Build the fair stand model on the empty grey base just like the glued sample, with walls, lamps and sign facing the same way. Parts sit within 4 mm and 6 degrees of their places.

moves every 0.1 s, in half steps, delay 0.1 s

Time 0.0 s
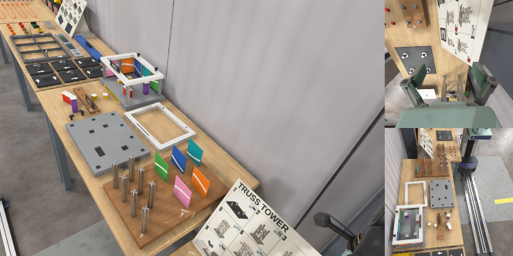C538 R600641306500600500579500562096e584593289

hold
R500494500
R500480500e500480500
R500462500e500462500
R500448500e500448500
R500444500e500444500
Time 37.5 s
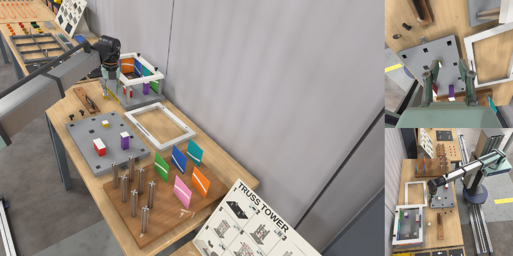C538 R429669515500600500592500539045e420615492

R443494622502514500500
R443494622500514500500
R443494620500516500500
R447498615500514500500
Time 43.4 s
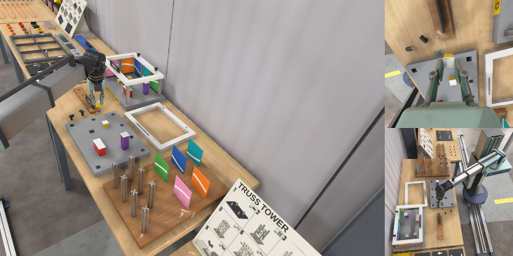C538 R414684505495599510587500548024e409629473

R511508367498480501500
R511514375498480500500
R506528401500484500500
R505542431500488500500
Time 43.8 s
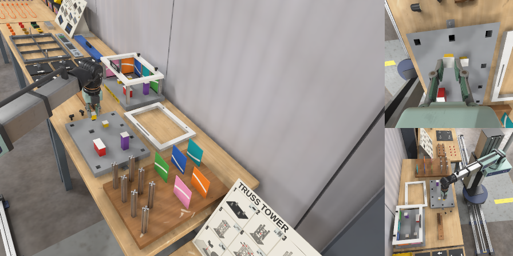C538 R415685485493599509582500557024e410630457

R502542466
R501534486
hold
hold
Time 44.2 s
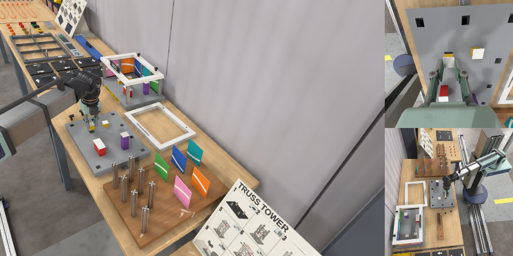C538 R416692476493599508579500562024e410636448

hold
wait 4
R500506498
R500512498
R500516498
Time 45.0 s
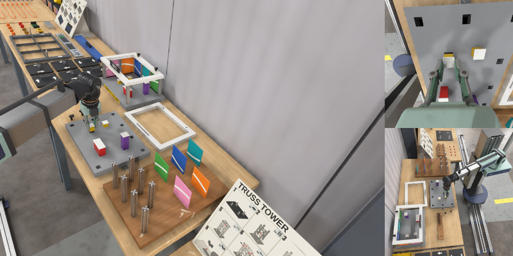C538 R416693476493599508579500562024e410637448

R500516500
R500516500
R500514500
R500512500
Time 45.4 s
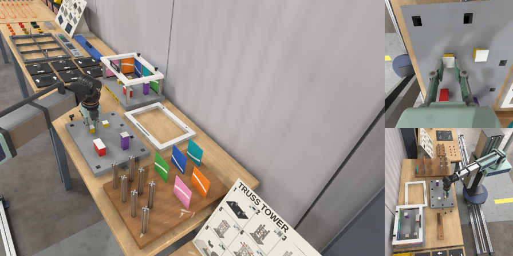C538 R416696476493599509579500562024e410640448

hold
hold
R500502500500500500521
hold
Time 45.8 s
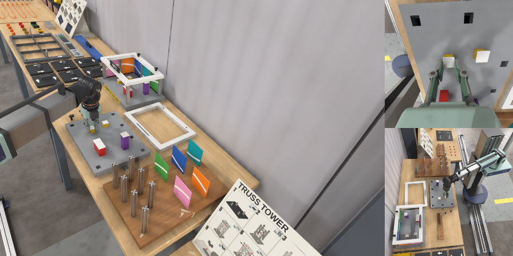C538 R416696476493599509579500562024e410640448

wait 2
R500500500
hold
R502484499
R504452493
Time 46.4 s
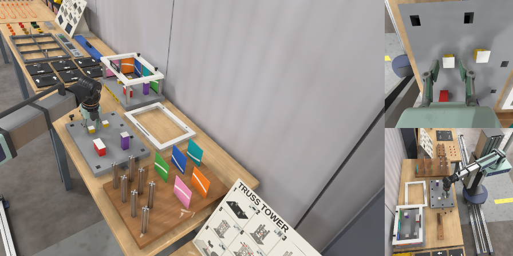C538 R416697476493599509579500562045e410640448

R514428477498500500491
R529424451499500498500
R543434426497500497500
R552446408497500497500
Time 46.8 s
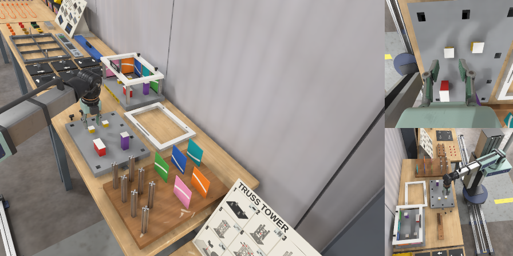C538 R418687472493599508579500562045e412632445

R559452397497500497500
R561456394497500497500
R563456394495500497500
R563458394
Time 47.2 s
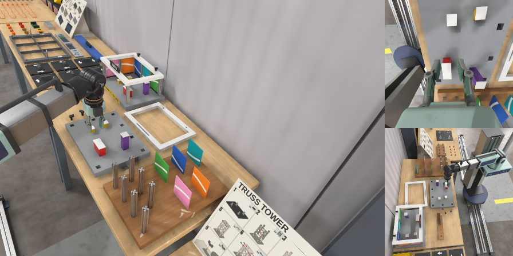C538 R429677453495600507579500562036e420623426

R561458394495500497500
R562458392
R561456394495500497500
R563456394495500497500
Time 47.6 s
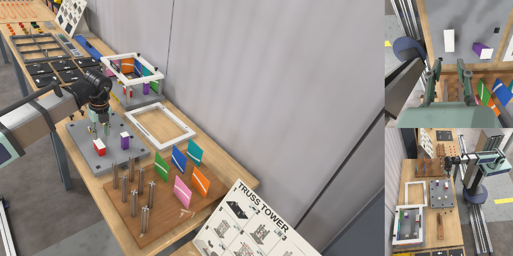C538 R439670437496600505579500562036e426618415

R563456394495500497500
R562456392495500497500
R559462397
R555472404497500497500
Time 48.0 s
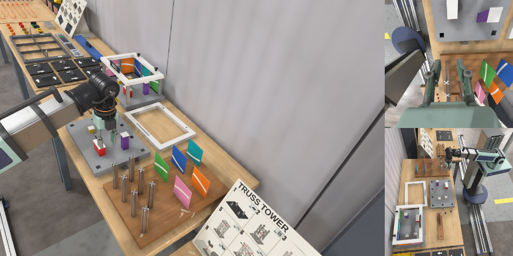C538 R450662418498600502579500562036e434612400

R546492423497500497500
R532518446
R517534471
R507534489
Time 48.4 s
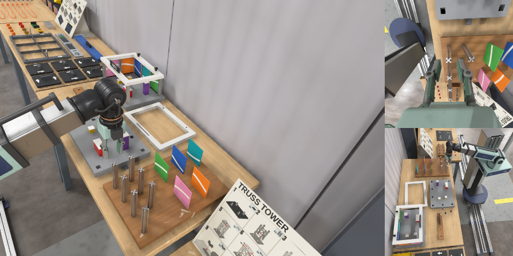C538 R458660404499600501579500562036e440610388

R503522497
hold
hold
hold
